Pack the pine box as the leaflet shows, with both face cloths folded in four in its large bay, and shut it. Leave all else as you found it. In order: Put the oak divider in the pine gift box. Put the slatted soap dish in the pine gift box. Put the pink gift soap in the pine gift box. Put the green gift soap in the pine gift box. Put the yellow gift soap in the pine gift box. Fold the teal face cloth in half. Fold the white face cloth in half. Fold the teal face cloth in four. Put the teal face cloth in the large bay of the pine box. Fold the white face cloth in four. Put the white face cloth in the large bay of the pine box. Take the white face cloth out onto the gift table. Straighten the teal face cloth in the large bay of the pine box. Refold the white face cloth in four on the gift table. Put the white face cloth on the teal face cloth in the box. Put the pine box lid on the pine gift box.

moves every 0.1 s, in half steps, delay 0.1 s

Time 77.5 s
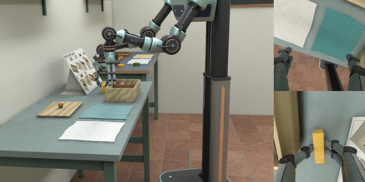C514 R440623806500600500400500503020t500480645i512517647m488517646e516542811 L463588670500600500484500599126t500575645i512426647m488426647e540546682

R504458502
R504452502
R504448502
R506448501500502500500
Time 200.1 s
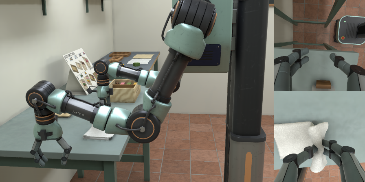C514 R457622633500600500520500598004t500490643i512511645m488511645e535578621 L428618500503598517599499487050t500534646i512467647m488467647e502579478

R497494477
R496494475
R496496475
R497498477
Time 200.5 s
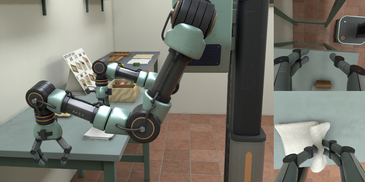C514 R456621628500600500520500598004t500490643i512511645m488511645e533580617 L428618500503598517599499487050t500534646i512467647m488467647e502579479

R497498477
R497500477
R497504477
R497506480
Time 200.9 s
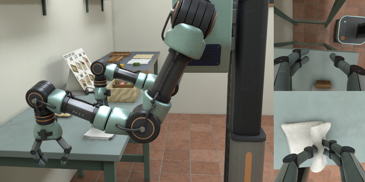C514 R455622623500600500520500598004t500490643i512511645m488511645e532581612 L428618500503598517599499487050t500534646i512467647m488467647e502579478

R498508481
R498510481
R499514483
R501516484
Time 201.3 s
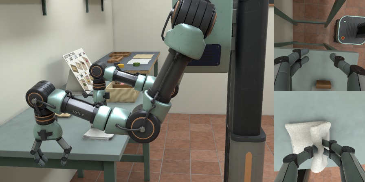C514 R454624618500600500520500598004t500490643i512511645m488511645e531582608 L428618500503598517599499487050t500534646i512467647m488467647e502579478

R501518484
R499514488
R500510493
hold
